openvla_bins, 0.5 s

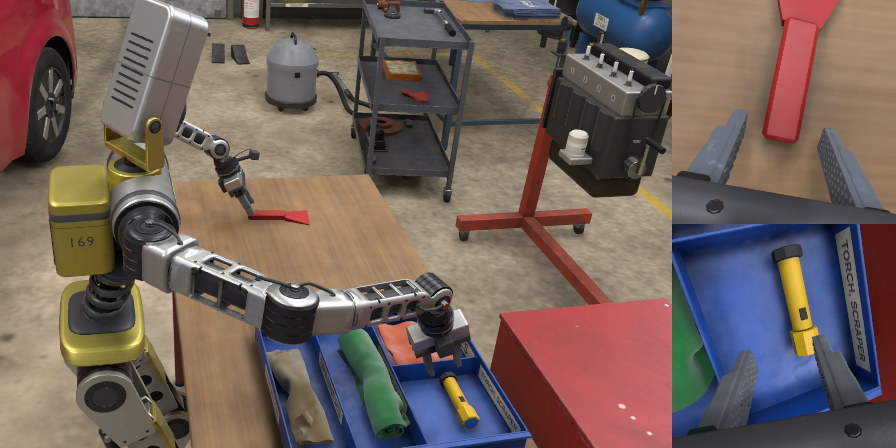R 214 279 1554, 20 73 65, 95 -31 7, 46. L -252 -53 2286, 40 77 50, 12 50 -86, 58. Base. Camera 1130, 7 -87 -49

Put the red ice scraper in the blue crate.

128 128 128 128 128 128 106 132 136 133 128 128 128 134 128 128 128
